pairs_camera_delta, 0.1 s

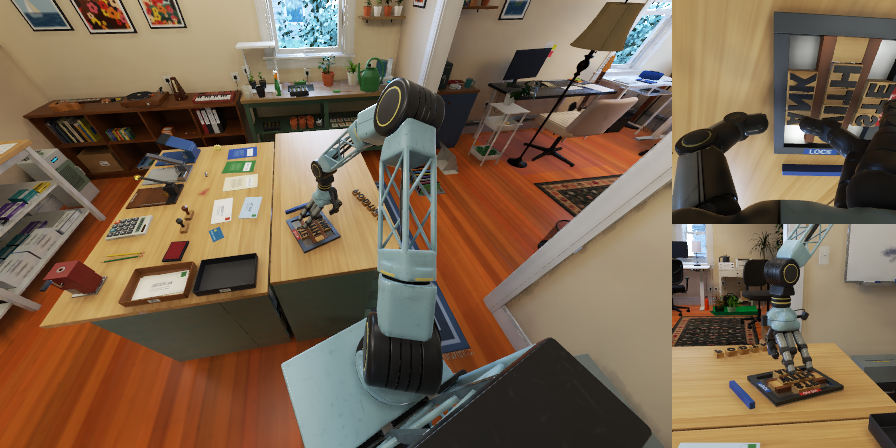R -50 -41 1111, -1 68 73, -87 35 -34, 38, tips 0 -32 158, 30 124 157, 0 30 160, -30 125 157. Camera 845, 0 -68 -74

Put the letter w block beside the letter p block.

position x=-51 y=+6 z=-1 rotation rx=+0.0 ry=-0.3 rz=-0.4 grip=+1 thumb thumb_x=+0 thumb_y=+0 thumb_z=+0 index index_x=+0 index_y=+0 index_z=+0 middle middle_x=+0 middle_y=+0 middle_z=+0 ring ring_x=+0 ring_y=+0 ring_z=+0
